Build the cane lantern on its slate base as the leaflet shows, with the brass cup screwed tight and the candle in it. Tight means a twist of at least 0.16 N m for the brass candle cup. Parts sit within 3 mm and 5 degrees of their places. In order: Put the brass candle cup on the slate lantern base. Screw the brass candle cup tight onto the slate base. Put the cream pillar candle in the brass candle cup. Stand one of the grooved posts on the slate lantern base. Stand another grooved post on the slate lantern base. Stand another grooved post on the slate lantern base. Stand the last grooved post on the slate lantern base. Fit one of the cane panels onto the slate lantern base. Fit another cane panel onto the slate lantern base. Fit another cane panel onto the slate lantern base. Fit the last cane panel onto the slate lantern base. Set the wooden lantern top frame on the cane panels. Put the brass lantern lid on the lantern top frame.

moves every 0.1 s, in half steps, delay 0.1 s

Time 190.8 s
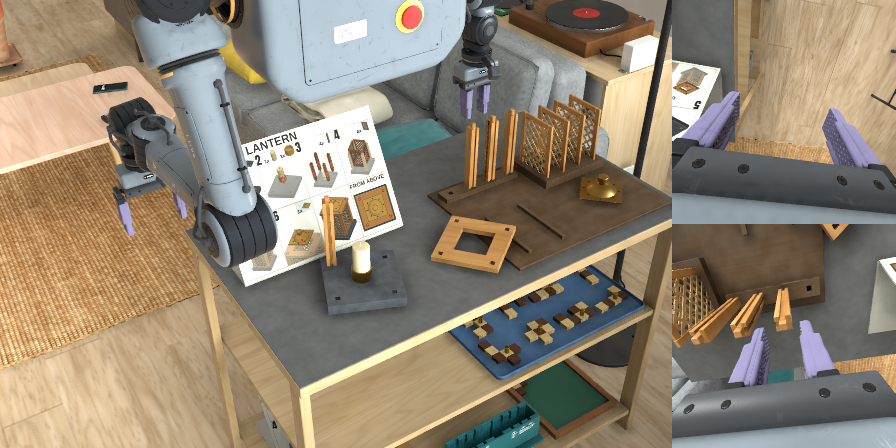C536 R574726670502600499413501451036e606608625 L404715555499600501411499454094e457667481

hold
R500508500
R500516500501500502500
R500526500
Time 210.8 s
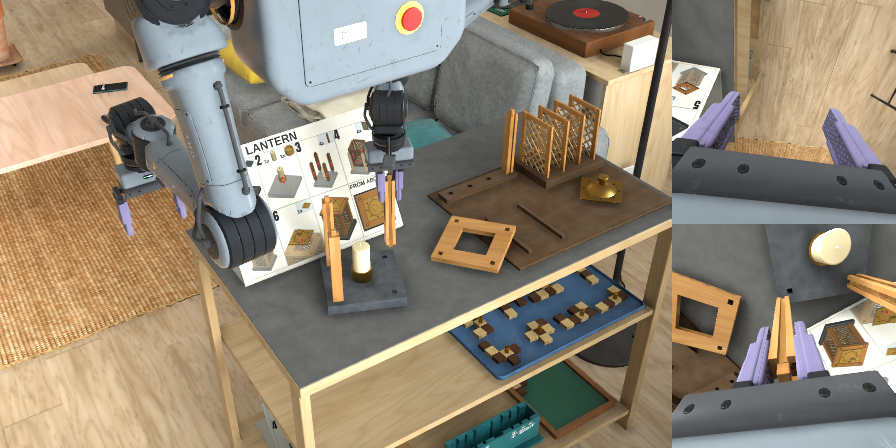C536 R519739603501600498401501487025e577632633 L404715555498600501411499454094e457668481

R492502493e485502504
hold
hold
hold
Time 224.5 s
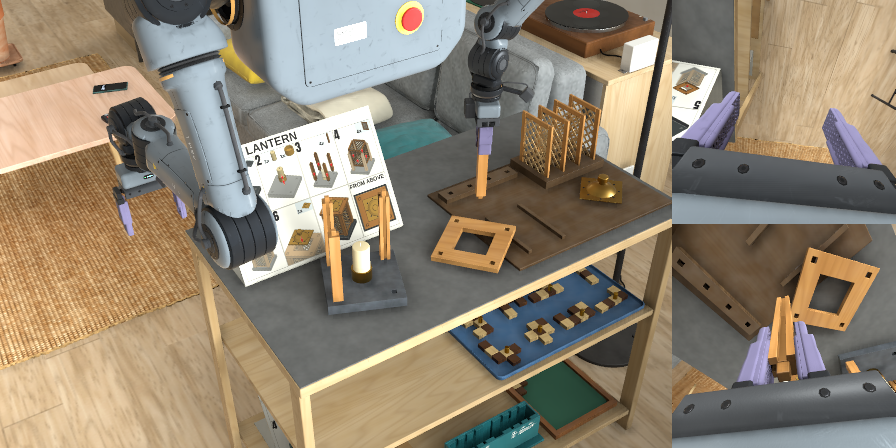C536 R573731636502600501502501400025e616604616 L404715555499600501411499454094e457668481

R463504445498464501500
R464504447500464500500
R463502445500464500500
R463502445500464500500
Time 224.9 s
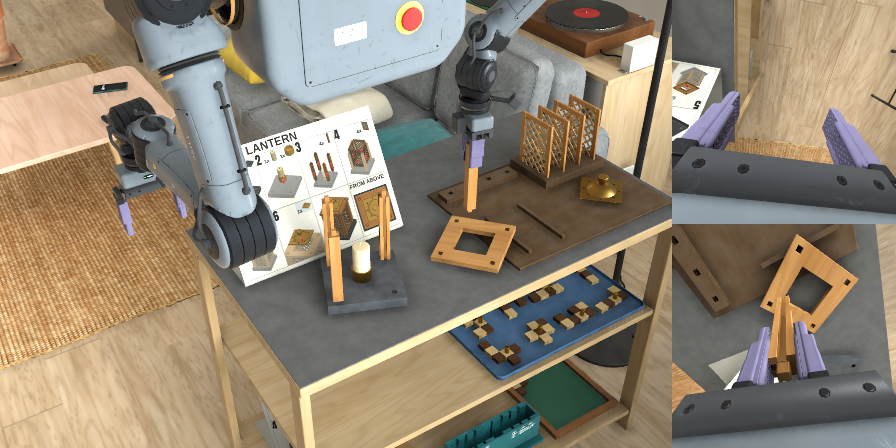C536 R565732624501600501530501405025e615606616 L404715555499600501411499454094e457668481

R463502445500464500500
R463504445500464500500e486518511
R464504447500464500500
R463502445500464500500
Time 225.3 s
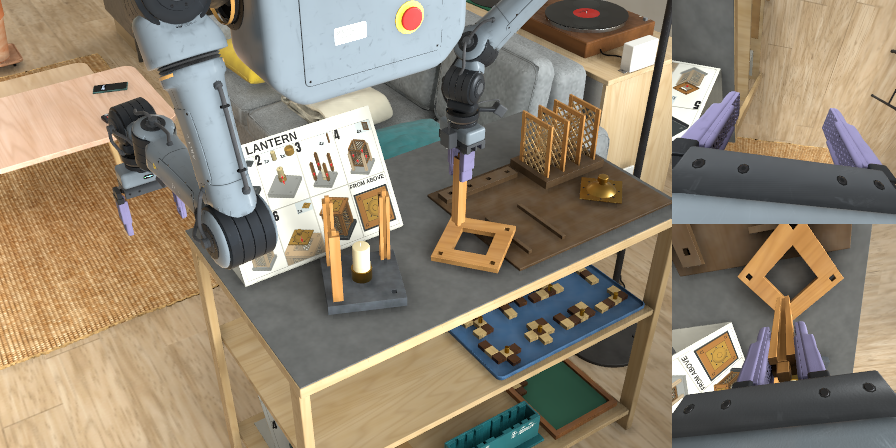C536 R557733612501600502555501417025e613610617 L404715555499600501411499454094e457667481

R465502444498464501500
R464502447500466500500
R463502448500466500500
R463504445500464500500
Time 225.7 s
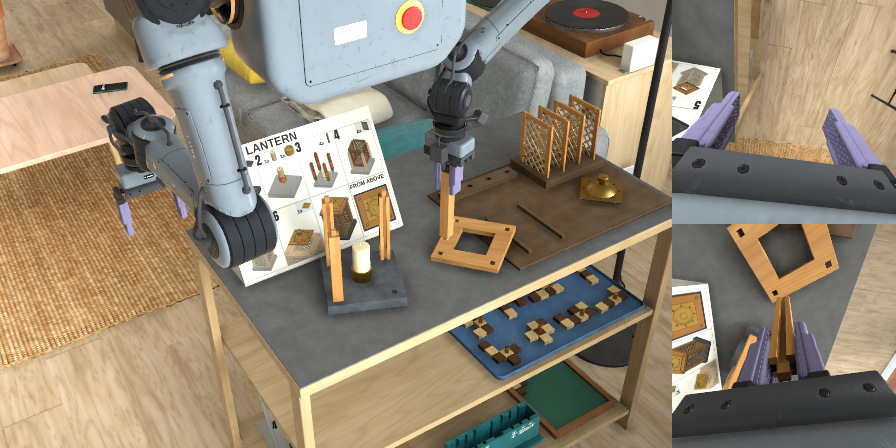C536 R549733600501600502576501435025e609617619 L404715555499600501411499454094e457667481

R465502444500464500500
R462502444500464500500
R460504448500464500500e459544512
R458506452500464500500
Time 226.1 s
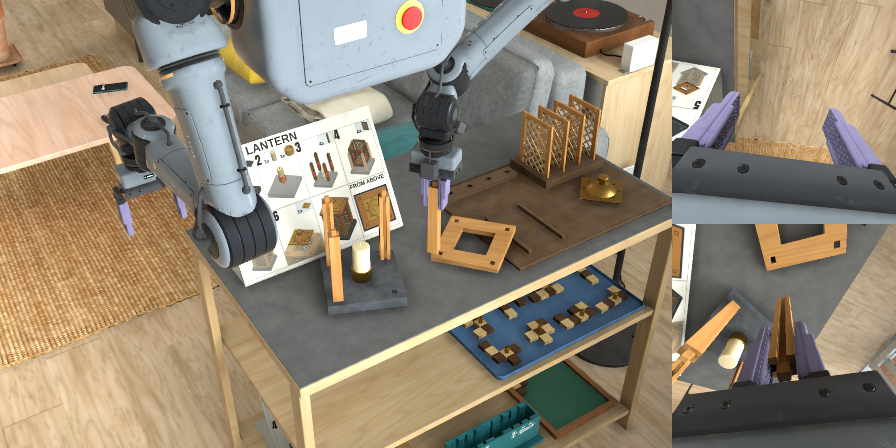C536 R540734587500600502591501459025e603625620 L404715555499600501411499454094e457667481

R456510458500464500500
R452516461499464498500
R448516462500464500500
R448514462500464500500
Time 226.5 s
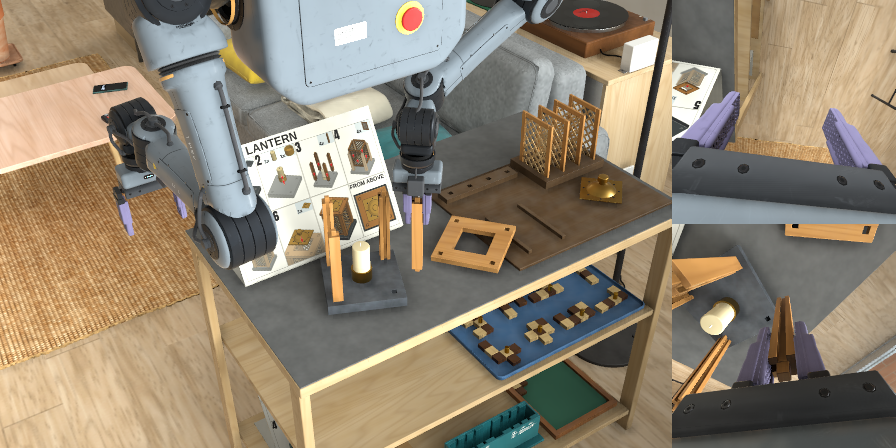C536 R529737578500600502599501486025e591636622 L404715555498600501411499454094e457668481

R457514467500468500500
R463512475500474500500
R477508483500484500500
R486504488500490500500
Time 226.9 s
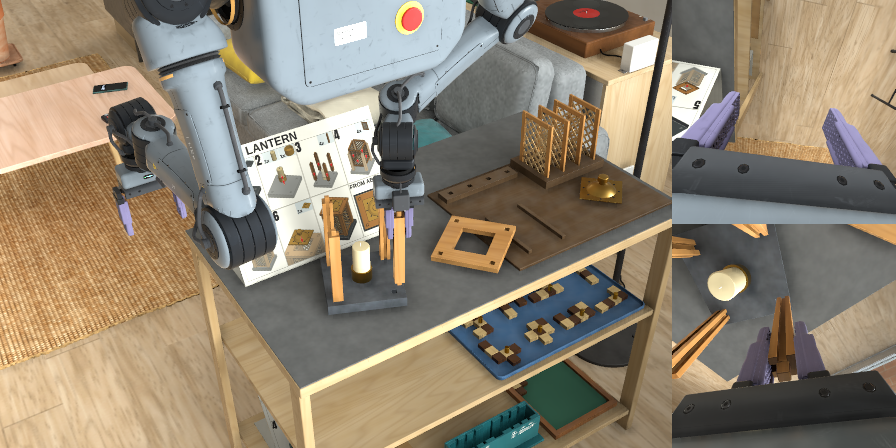C536 R520739571499600502600501508025e578646621 L404715555498600501411499454094e457668481

hold
R499500498
hold
hold
R497500500
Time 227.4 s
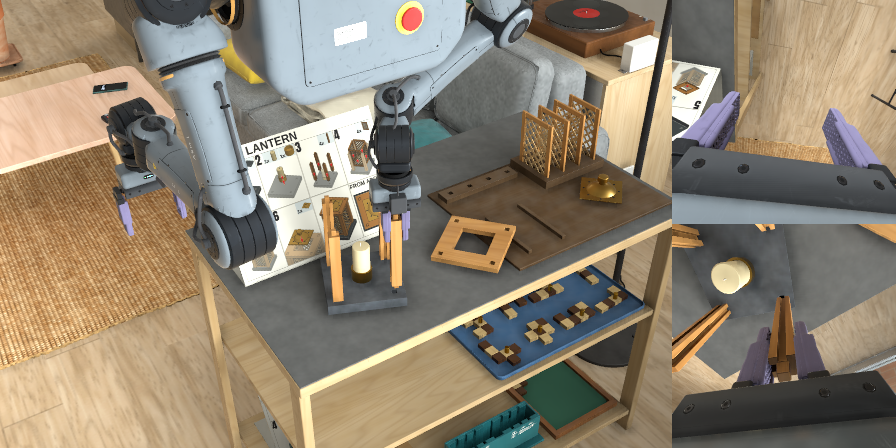C536 R519740570499600502599501511025e576648621 L404715555499600501411499454094e457668481

R493502500
R493506500
R498508501
R501506502
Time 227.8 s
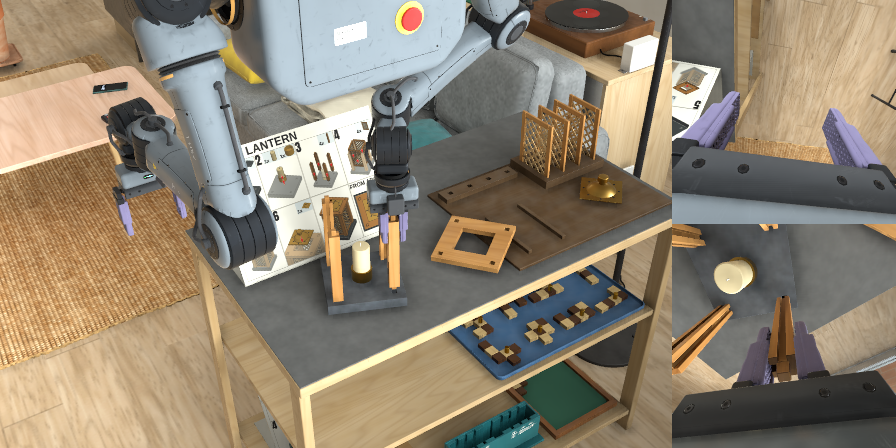C536 R518741570499600502599501511025e575648620 L404715555499600501411499454094e457668481

R500504500
R500504500
R500504500
R500504500
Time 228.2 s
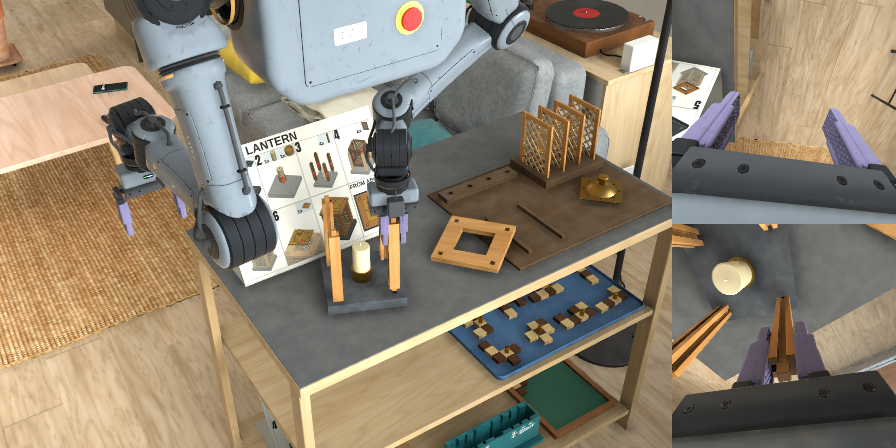C536 R518742570499600502599501511025e575648620 L404715555499600501411499454094e457668481

R500504500
R500504500
R500504500
R500504500
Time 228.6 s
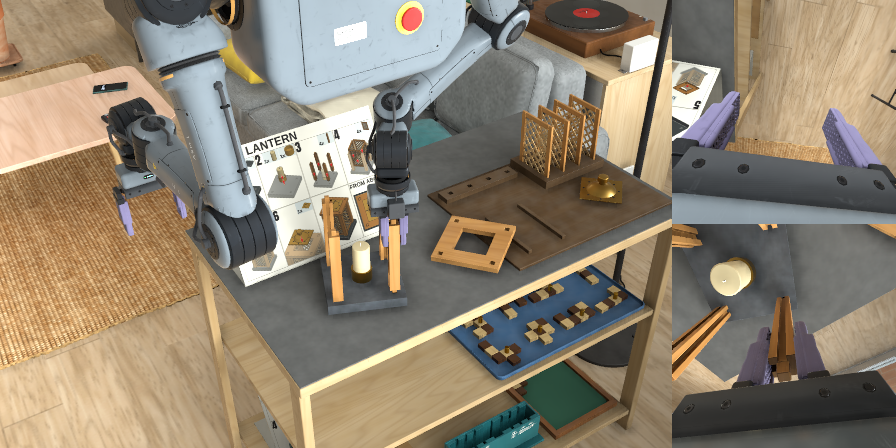C536 R518743570499600502599501511025e575648620 L404715555499600501411499454094e457668481

R500506500
R498506501
R500504500
R500504500
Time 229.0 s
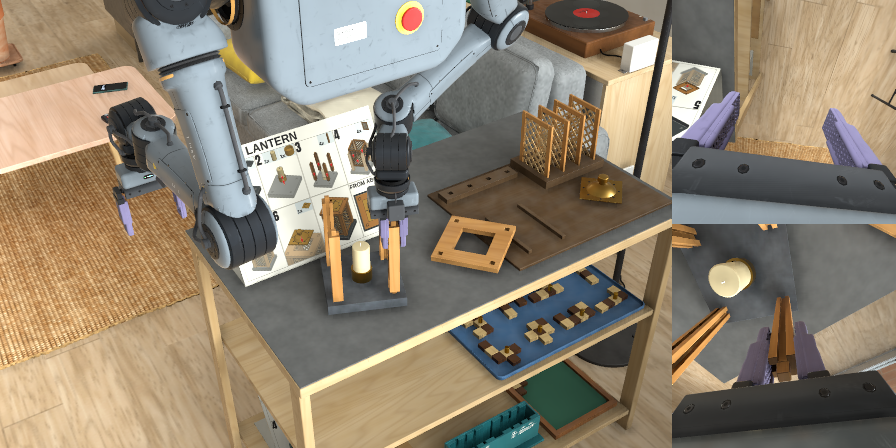C536 R518744570499600502599501511025e574649620 L404715555499600501411499454094e457668481

R500504500
R500504500
R500504500
R500504500
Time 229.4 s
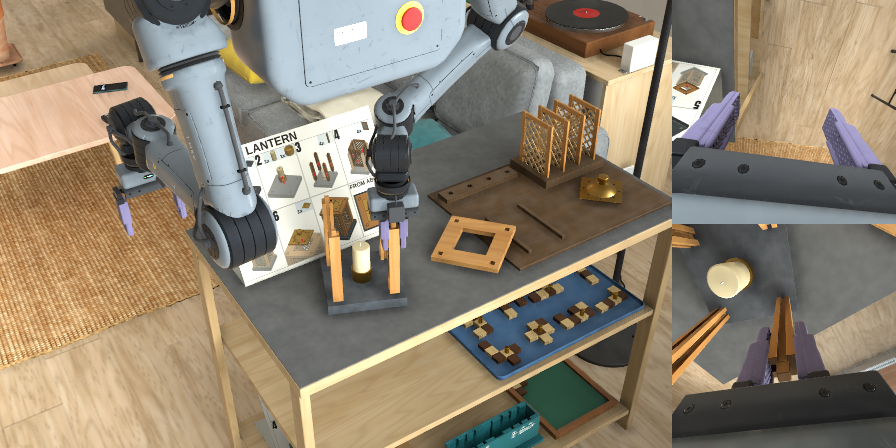C536 R518745570499600502599501511025e574649620 L404715555499600501411499454094e457668481

Re494498505
R500504500
hold
R500504500
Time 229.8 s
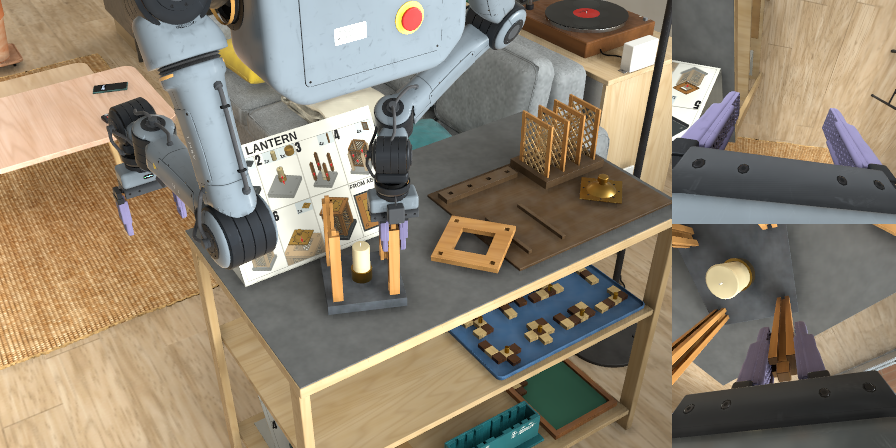C536 R518746570499600502599501511025e573648621 L404715555499600501411499454094e457668481

R500504500
R500506500
R500508500
R500500500
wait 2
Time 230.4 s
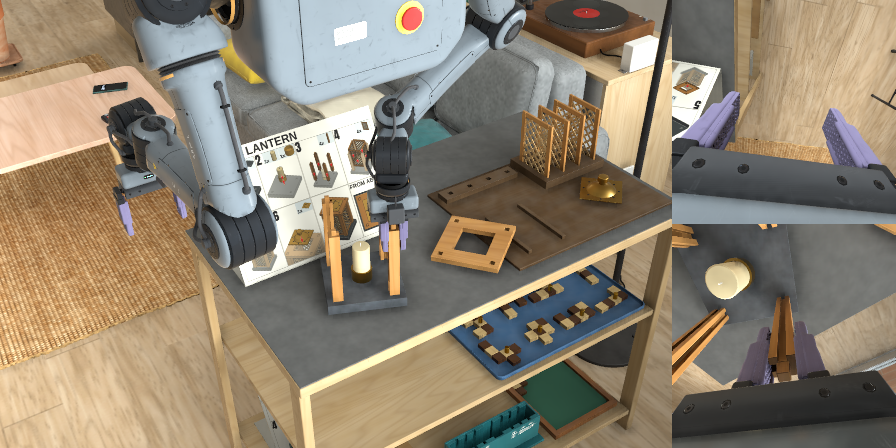C536 R518746570499600502599501511025e573649621 L404715555499600501411499454094e457668481

hold
hold
hold
R500500500500500500515
R500500500500500500514
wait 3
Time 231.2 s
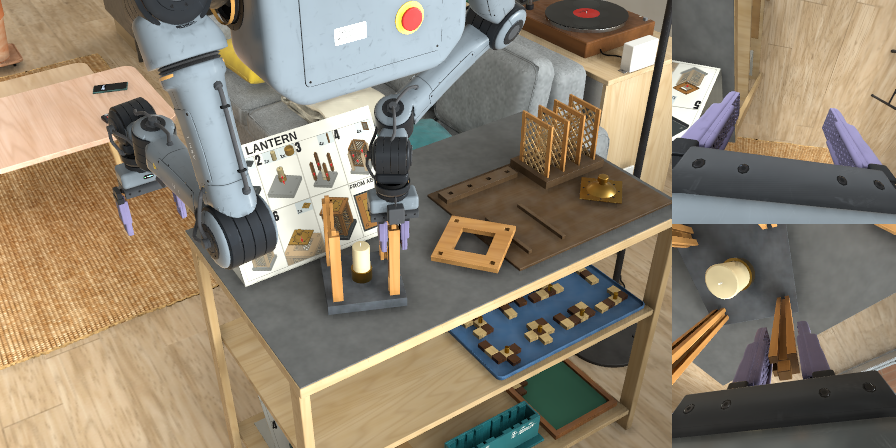C536 R518746570499600502599501511038e573649621 L404715555499600501411499454094e457668481

hold
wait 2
R500488500
R500474500
R500456500
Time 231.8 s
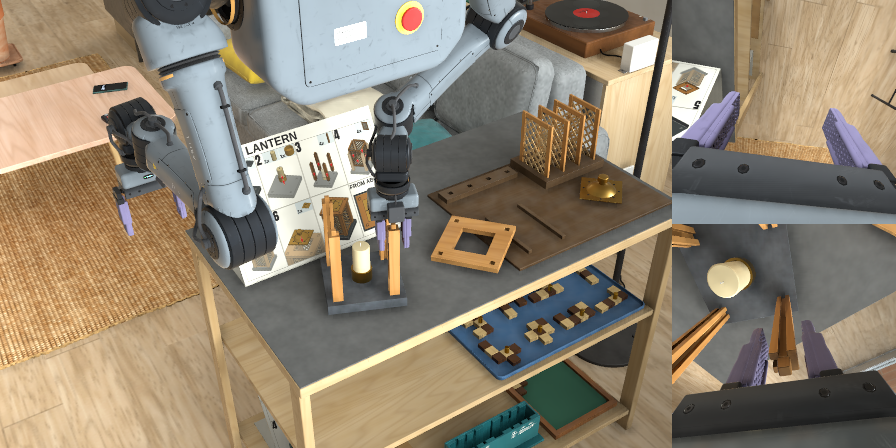C536 R518744570499600502599501511039e573648621 L404715555499600501411499454094e457668481

R497438500
R500426500e496502498
R504424505e478496514
R516438521500498500500e482472536
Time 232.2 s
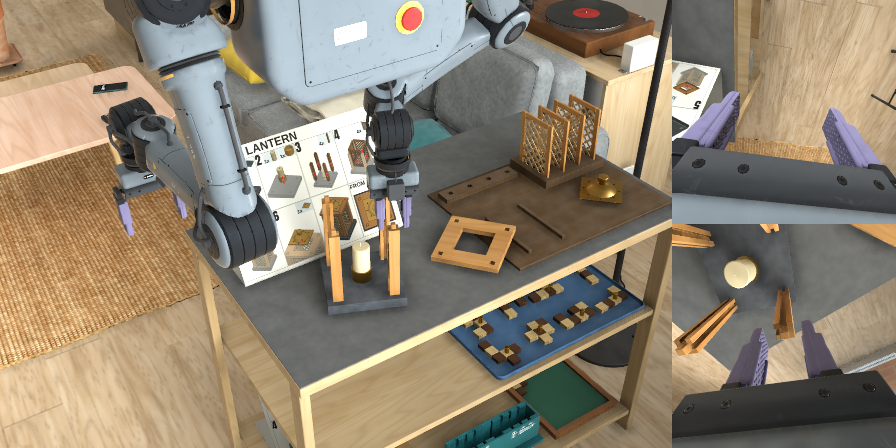C536 R518730570498600502599501511039e575648621 L404715555499600501411499454094e457667481

R532460538499496498503e508448547
R549480553500494497500
R555492561499494498500
R557498565500494500500
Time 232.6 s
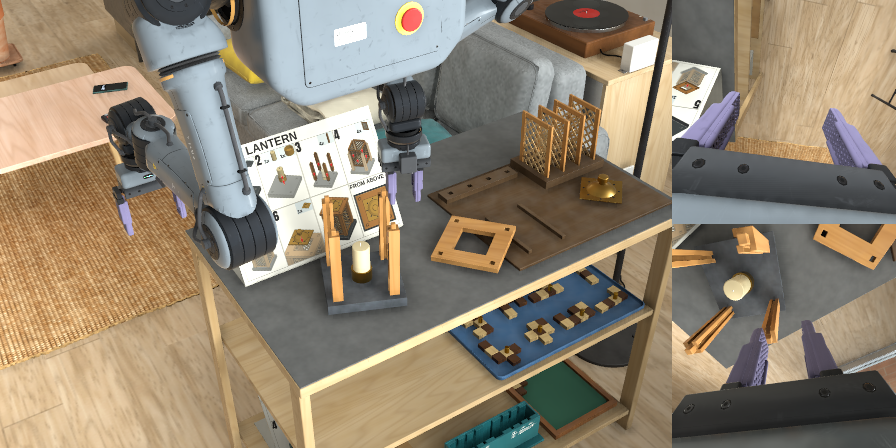C536 R526722579499600502599501514039e579638628 L404715555499600501411499454094e457668481

R555498569500492500503e590418492
R555498569500492500495
R555498569500494500494
R557500565500494500500
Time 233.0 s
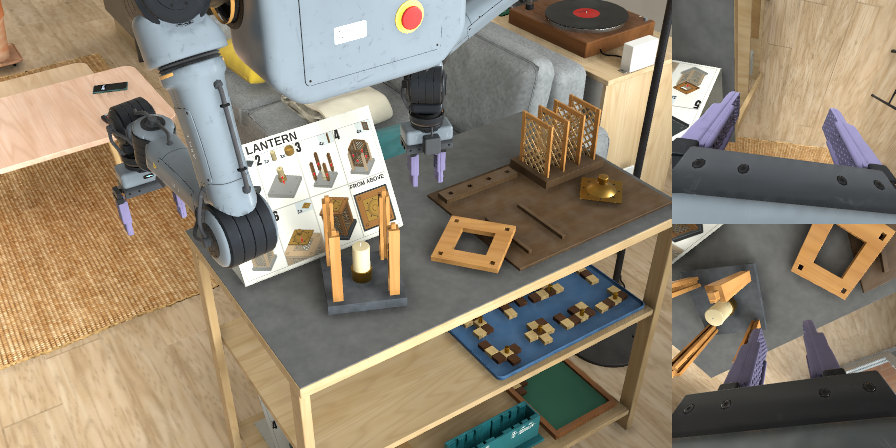C536 R540722596500600501598500520042e602617625 L404715555499600501411499454094e457667481

R557500565501494502504
R557498565500494503500
R556498566500494500500
R556498566500492500500
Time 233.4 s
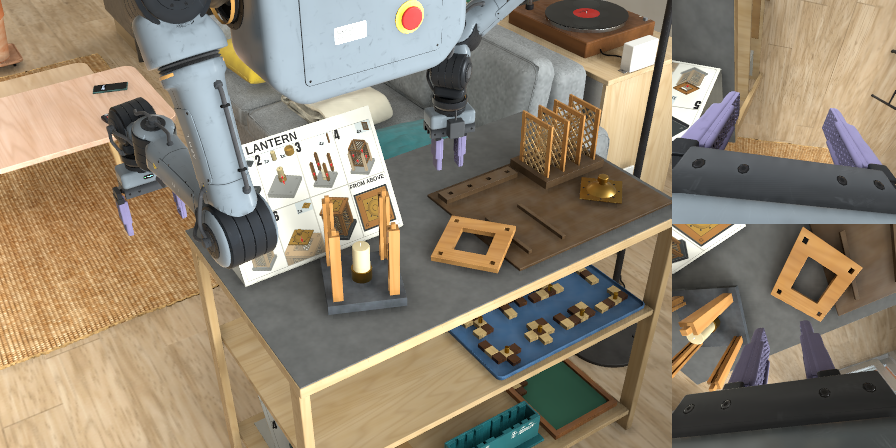C536 R551721609499600501597501524036e611608620 L404715555499600501411499454094e457667481

R557498565500492500500
R557498565500494500503
R556500566500494500500
R557500565500494500500
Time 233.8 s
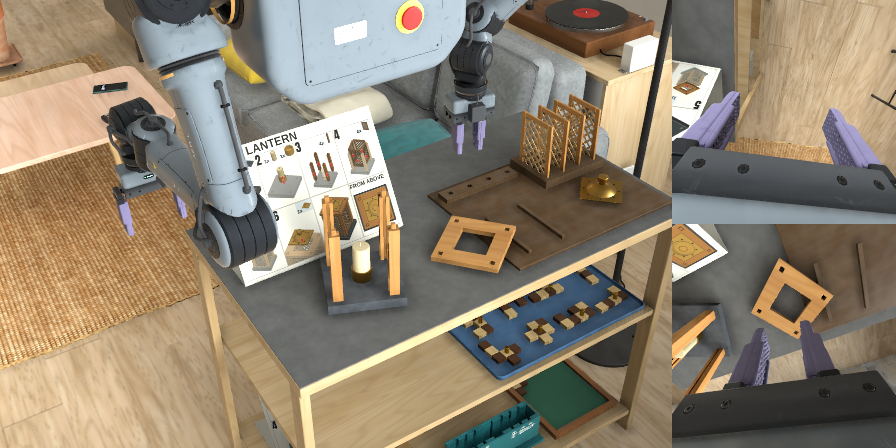C536 R564721623499600501596501530036e617600615 L404715555499600501411499454094e457667481

R557498565500494500496
R557498565500494500500
R556498566500494500500
R556498566500494500500
